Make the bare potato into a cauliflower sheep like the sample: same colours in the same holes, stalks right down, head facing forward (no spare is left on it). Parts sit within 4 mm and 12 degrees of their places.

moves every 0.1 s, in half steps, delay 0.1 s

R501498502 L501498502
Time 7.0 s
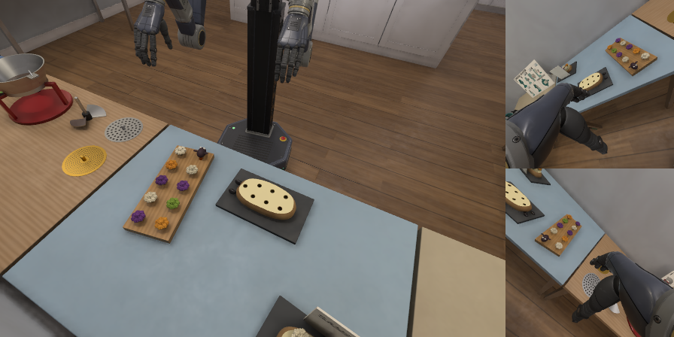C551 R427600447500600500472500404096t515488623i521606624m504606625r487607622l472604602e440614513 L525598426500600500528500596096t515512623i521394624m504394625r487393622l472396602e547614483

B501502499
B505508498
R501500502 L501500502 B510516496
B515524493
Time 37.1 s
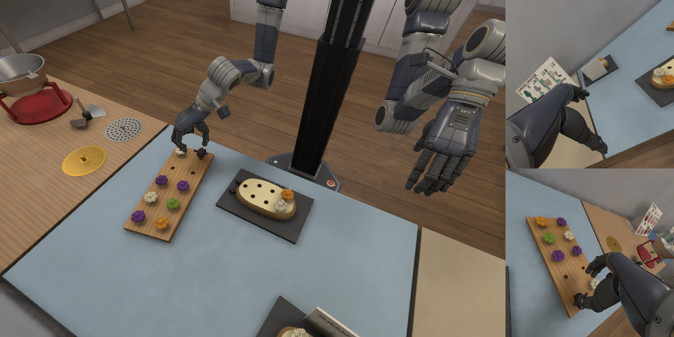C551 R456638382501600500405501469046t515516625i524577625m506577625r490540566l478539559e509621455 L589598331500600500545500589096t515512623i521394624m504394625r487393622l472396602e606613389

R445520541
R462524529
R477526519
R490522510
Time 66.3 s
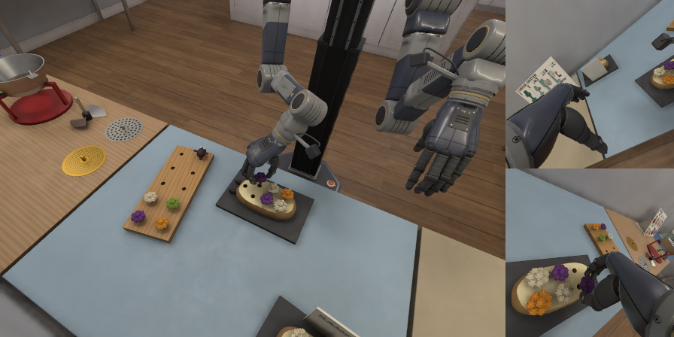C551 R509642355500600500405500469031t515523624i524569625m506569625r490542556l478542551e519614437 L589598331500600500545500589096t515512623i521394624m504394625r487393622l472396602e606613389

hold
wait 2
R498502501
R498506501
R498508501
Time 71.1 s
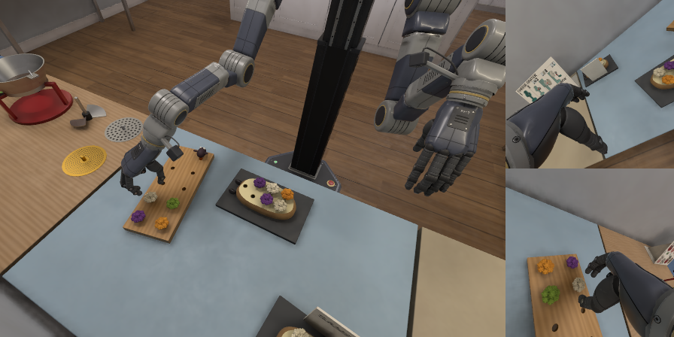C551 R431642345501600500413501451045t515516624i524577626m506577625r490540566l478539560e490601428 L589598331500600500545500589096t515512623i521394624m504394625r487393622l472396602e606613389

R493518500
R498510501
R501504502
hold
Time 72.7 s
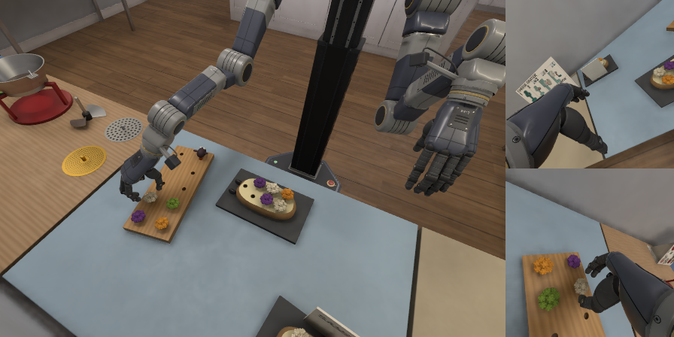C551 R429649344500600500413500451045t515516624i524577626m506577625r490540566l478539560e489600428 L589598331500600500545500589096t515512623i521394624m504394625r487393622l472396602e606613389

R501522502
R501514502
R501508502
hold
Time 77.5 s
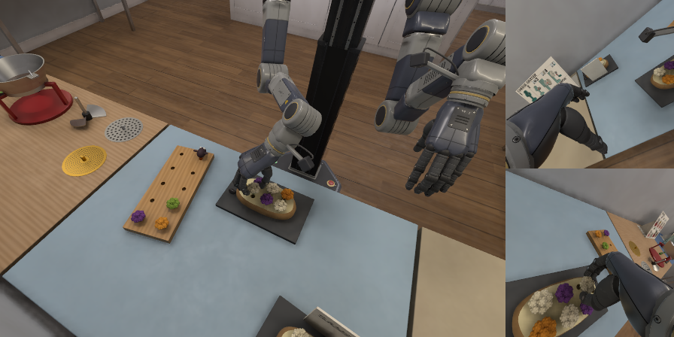C551 R504642345500600500405500469030t515523624i524568625m506569625r490543556l478542551e518609430 L589598331500600500545500589096t515512623i521394624m504394625r487393622l472396602e606613389

R498502501
R497506500
R496508501
R497510502
R498510504
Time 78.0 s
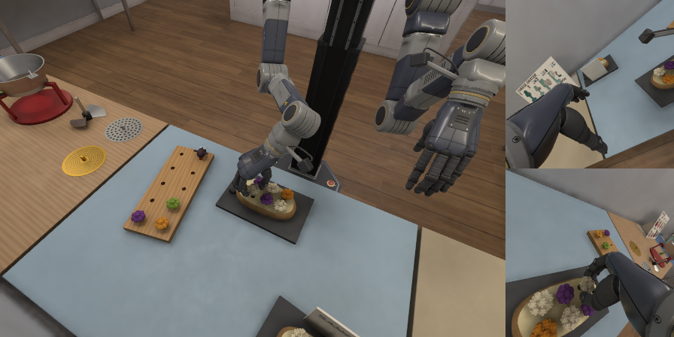C551 R504643345500600500405500469030t515523624i524568625m506569625r490543556l478542551e518609430 L589598331500600500545500589096t515512623i521394624m504394625r487393622l472396602e606613389

R501508504
R500508503
R500508503
R500508503
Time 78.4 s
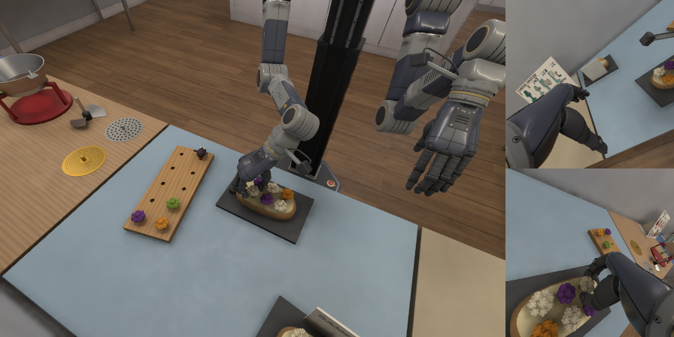C551 R504645345500600500405500469030t515523624i524568625m506569625r490543556l478542551e518610430 L589598331500600500545500589096t515512623i521394624m504394625r487393622l472396602e606613389

R500508503
R501508502
R500508500
R498506501
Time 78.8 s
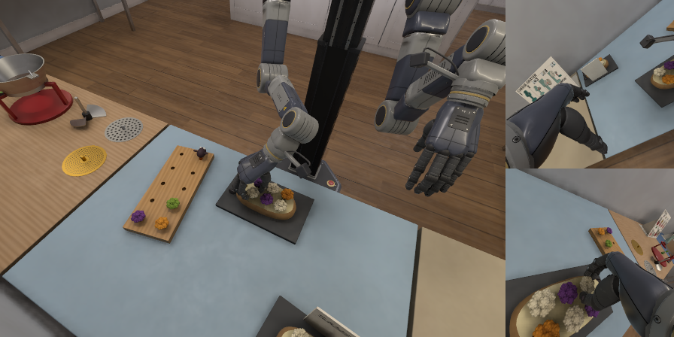C551 R504648345500600500405500469030t515523624i524568625m506569625r490543556l478542551e518610431 L589598331500600500545500589096t515512623i521394624m504394625r487393622l472396602e606613389

hold
Ri499493499
hold
hold
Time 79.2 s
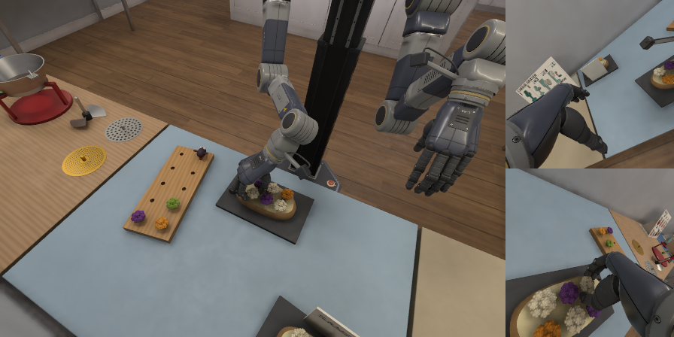C551 R504648345500600500405500469030t515523624i524568625m506569625r490543556l478542551e518610431 L589598331500600500545500589096t515512623i521394624m504394625r487393622l472396602e606613389

Rt501507499i499496499m500497499
Rt500501500i500500499m500499500
Rt500499500i500502500m500502500
Rt500498500i500503500m500503500
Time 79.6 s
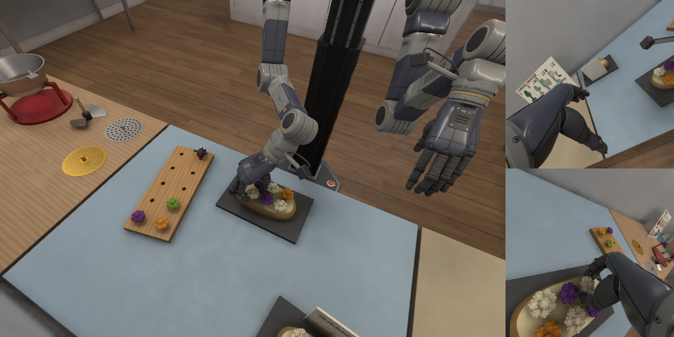C551 R504648344500600500405500469033t515521624i524568625m506570626r490543556l478542551e518610431 L589598331500600500545500589096t515512623i521394624m504394625r487393622l472396602e606613389

Rt500497500i500504500m500504500
Rt500494500i500508500m500506500r500499502l500499501
Rt500495500r500497503l501497503
Rt500498500r500498506l501498505
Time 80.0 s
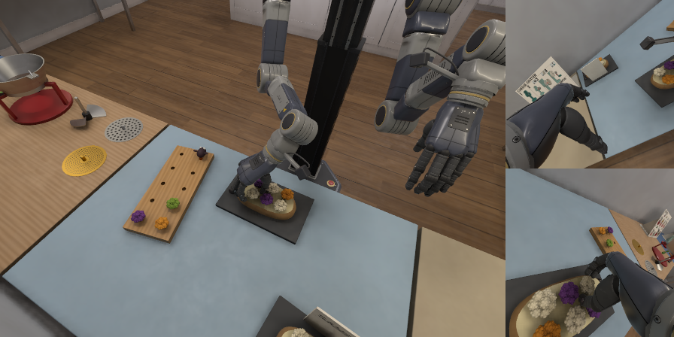C551 R504649345500600500405500469044t515517624i524575626m506576626r490542557l478541551e518610431 L589598330500600500545500589096t515512623i521394624m504394625r487393622l472396602e606613389

Ri500501500r500499504
Rr500500503l500500502
R500492503r500500502l500500503
R500482503r500500502
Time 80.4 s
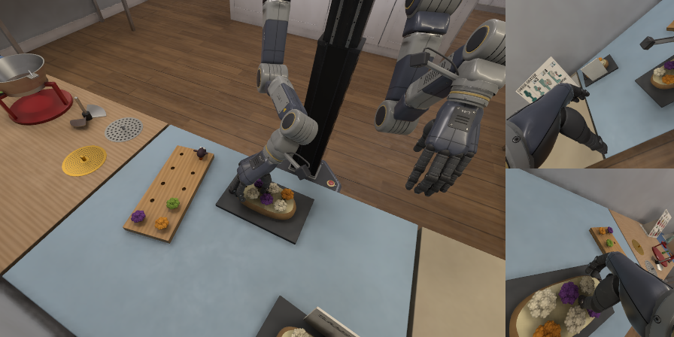C551 R504648345500600500405500469046t515516624i524578626m506577626r490540562l479539556e518610431 L589598331500600500545500589096t515512623i521394624m504394625r487393622l472396602e606613389

R501470502r500500502
R501456502r500500502l500500502e491490487
R500452503r500500502
R498464504
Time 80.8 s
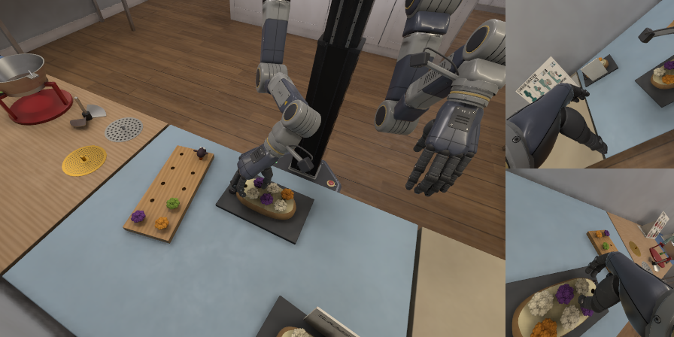C551 R504641345500600499405500469046t515516624i524578626m506577626r490540565l479539559e517609429 L589598331500600500545500589096t515512623i521394624m504394625r487393622l472396602e606613389

R500480503
hold
R500496503
R500498503
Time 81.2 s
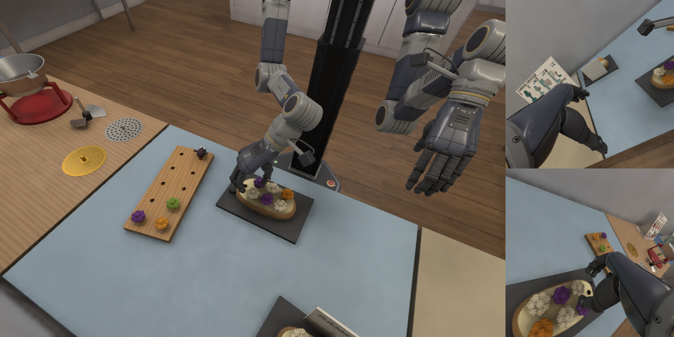C551 R504637345500600500405500469046t515516624i524578626m506577626r490540566l479539560e517608428 L589598331500600500545500589096t515512623i521394624m504394625r487393622l472396602e606613389

hold
Rt500499500i499501500m500499499
Rt500494501i498508501m499490495
Rt500484501i495518501m499475480
Rt500477499i494522499m500469461
Rt501479498i494518497m500481462
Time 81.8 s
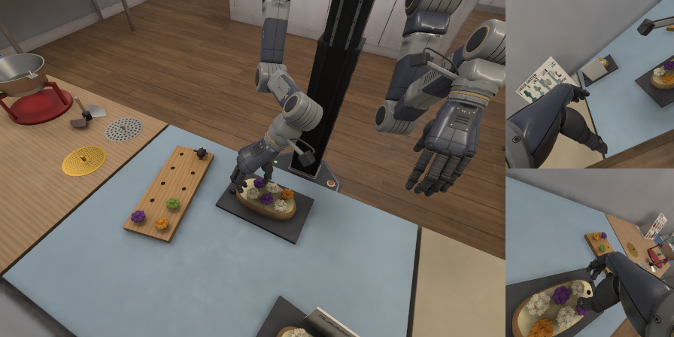C551 R504637345500600500405500469052t515509626i522587627m506564617r490540566l479539560e517608428 L589598331500600500545500589096t515512623i521394624m504394625r487393622l472396602e606613389

Rm501493476
Rt500495499m501499489
Rm500499494
hold
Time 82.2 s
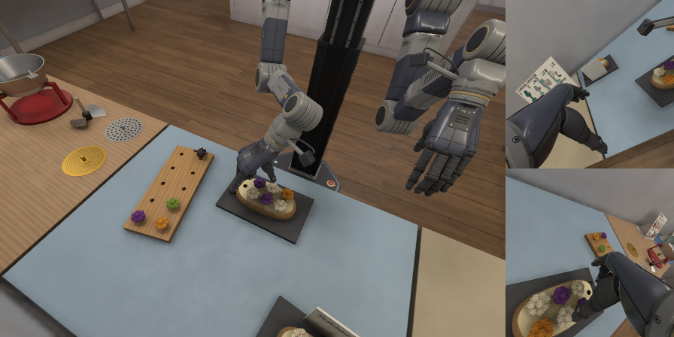C551 R504637345500600500405500469071t515488623i516605624m506544578r490540566l479539560e517608428 L589598331500600500545500589096t515512623i521394624m504394625r487393622l472396602e606613389

R496498508500502500500t500508501i499492501
R487498516497504500500t500512501i499489501
R473500531496510498500t500514501i499488501
R456502548494516499500t500512500i500487500
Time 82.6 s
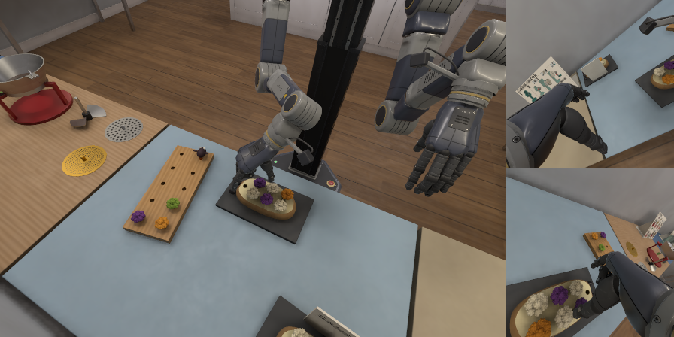C551 R503637346500600499404500471059t515496624i515597625m506543575r490540566l479539560e516609429 L589598330500600500545500589096t515512623i521394624m504394625r487393622l472396602e606613389

R443502562493522497500t500512500i500487500
R436502569492524499500t500512500i500489500
R434502573492524499500t500502500i500499500
R435502570492526499500t500505500i500495500m500500499r500500499l500500499
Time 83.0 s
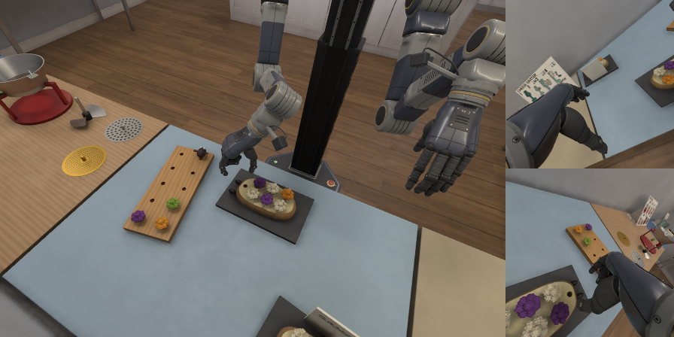C551 R491638358501600493401501485036t515511624i515581625m506543575r490540566l479539560e514615439 L589598331500600500545500589096t515512623i521394624m504394625r487393622l472396602e606613389

R436502569492526499500t500501500i500496500r500500501l501500500
R438502568492526499500t500503500i500495500
R439504570491526501500t500504500i500497500r500500501
R438506572491526501500t500501500m500500501
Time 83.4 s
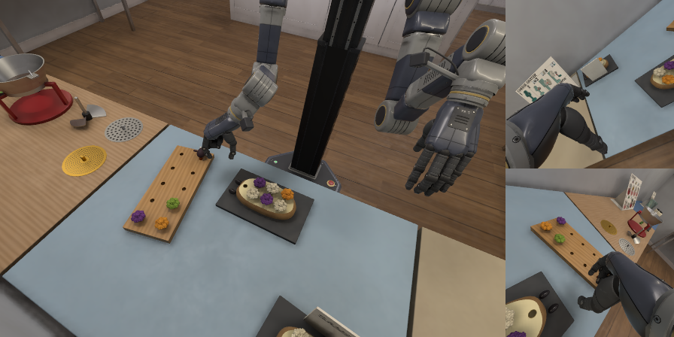C551 R477638373501599486400502505031t515514625i515577625m506543574r490540566l479539560e513620450 L589598331500600500545500589096t515512623i521394624m504394625r487393622l472396602e606613389

R442512567491522501500t501506499i501493499m500500499r500500498l500500499
R448518558493520500500t500502500i500499500m500500501r500500499l499500500
R461524545496516501500i500501500
R477526530498510501500r500500501
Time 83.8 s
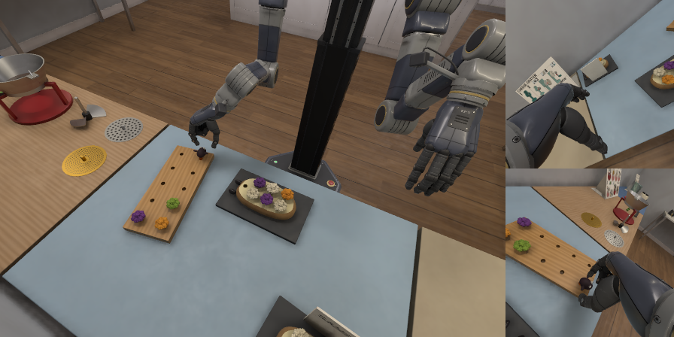C551 R464641387498598480403502522024t515519624i516572625m506543573r490540565l479539559e514622460 L589598331500600500545500589096t515512623i521394624m504394625r487393622l472396602e606613389

R488522518498504501500
R494514509498502501500
R500508503
hold
